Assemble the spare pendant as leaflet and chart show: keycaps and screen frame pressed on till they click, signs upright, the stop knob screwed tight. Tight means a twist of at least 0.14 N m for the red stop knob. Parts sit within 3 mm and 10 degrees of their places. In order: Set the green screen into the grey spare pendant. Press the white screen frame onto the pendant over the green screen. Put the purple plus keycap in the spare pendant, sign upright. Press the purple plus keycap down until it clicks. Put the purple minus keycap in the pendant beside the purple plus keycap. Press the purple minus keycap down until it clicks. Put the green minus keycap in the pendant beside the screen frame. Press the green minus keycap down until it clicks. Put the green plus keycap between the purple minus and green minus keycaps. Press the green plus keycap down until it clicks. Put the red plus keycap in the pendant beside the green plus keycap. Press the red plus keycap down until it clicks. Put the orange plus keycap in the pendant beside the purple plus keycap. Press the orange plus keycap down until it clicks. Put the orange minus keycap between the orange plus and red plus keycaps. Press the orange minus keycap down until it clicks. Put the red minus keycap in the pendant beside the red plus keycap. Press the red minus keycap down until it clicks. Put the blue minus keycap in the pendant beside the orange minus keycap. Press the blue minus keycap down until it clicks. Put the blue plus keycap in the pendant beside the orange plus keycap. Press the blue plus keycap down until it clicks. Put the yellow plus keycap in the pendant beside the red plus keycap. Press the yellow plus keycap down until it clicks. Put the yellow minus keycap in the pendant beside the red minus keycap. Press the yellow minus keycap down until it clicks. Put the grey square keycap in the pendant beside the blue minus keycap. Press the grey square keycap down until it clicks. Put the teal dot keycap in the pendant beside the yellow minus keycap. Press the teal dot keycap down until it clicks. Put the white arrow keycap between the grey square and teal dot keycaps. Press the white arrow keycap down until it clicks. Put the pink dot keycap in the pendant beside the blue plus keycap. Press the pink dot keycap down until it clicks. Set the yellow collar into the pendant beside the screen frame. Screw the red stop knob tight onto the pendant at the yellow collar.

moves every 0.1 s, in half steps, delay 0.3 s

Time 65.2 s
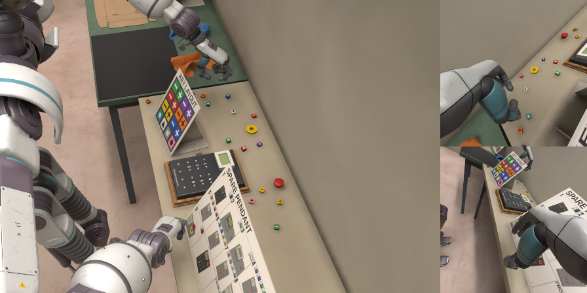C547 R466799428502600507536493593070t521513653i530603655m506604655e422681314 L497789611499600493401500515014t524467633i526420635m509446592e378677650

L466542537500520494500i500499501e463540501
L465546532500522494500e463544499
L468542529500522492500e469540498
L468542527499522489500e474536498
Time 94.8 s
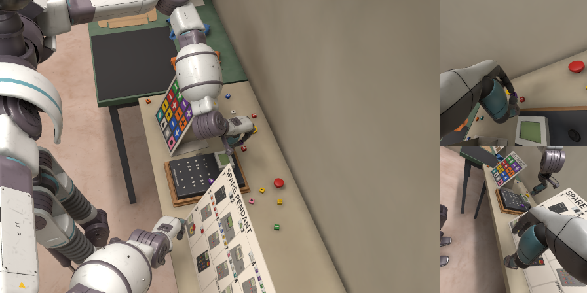C547 R466799428502600507536493593070t521513653i530603655m506604655e422681314 L519799532505597525420519443003t525459633i527427636m509444578e465685591

L428540432500534502500e493564494
L443546447500526502500e488570497
L460546463500518500500
L480534483498510500500
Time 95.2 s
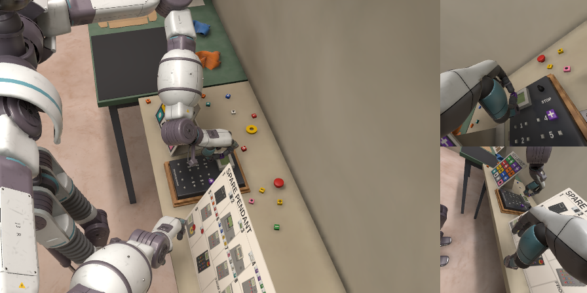C547 R466799428502600507536493593070t521513653i530603655m506604655e422681314 L503802516512597523408519467003t525459633i527427636m509444578e465693590

L491520494
L498508500
hold
hold
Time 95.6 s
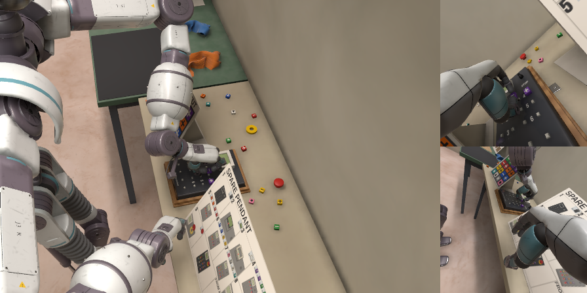C547 R466799428502600507536493593070t521513653i530603655m506604655e422681314 L496810510514597522404519477003t525459633i527427636m509444578e463701589

hold
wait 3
L498498493500492500500
L495498488500484500500
L496502493502486500500
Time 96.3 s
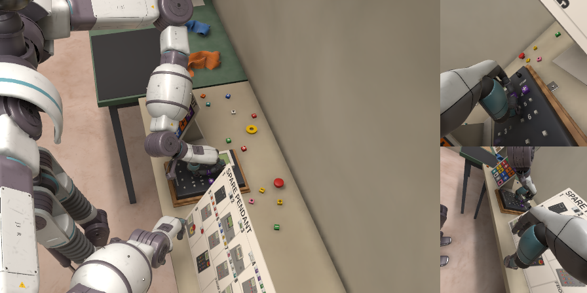C547 R466799428502600507536493593070t521513653i530603655m506604655e422681314 L496810510514597521404519477003t525459633i527427636m509444578e463701589

L502504500
L507506506
L504508507
L502508507e500498500
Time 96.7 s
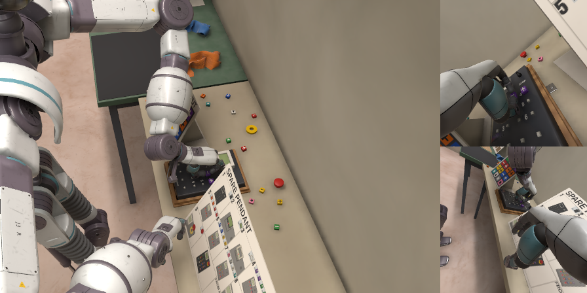C547 R466799428502600507536493593070t521513653i530603655m506604655e422681314 L495810508512597522406518470003t525459633i527427636m509444578e464705587

L501506502e502498499
Le500498498
hold
hold
